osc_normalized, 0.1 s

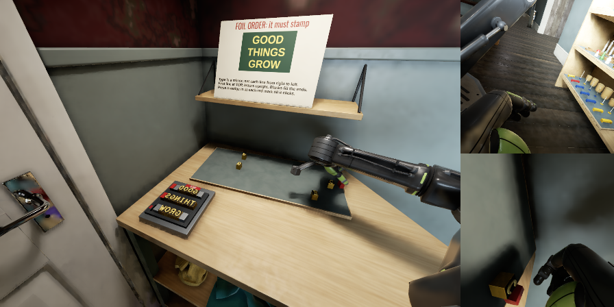R 376 -616 905, -42 -55 -72, 80 -60 0, 22, tips 15 21 125, 15 72 125, 6 43 75, -10 40 66, -22 39 60. L -63 380 401, -65 52 -56, 66 75 -7, 96, tips 15 12 123, 21 -106 124, 4 -106 125, -13 -107 122, -28 -104 102. Base. Head -26 31. Camera 101 -41 1297, 77 -38 -51, -44 -90 0

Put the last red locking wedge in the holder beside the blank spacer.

[0.001, -0.001, -0.039, 0.000, 0.000, 0.000, 0.55, 0.000, 0.000, 0.000, 0.000, 0.000, 0.000, 0.000, 0.000, 0.000, 0.000, 0.000, 0.000, 0.000, 0.000, 0.000, 0.000, 0.000, 0.000, 0.000, 0.000, 0.000, -1.00, 0.000, 0.000, 0.000, 0.000, 0.000, 0.000, 0.000, 0.000, 0.000, 0.000, 0.000, 0.000, 0.000, 0.000, 0.000, 0.000, 0.000, 0.000, 0.000, 0.000]
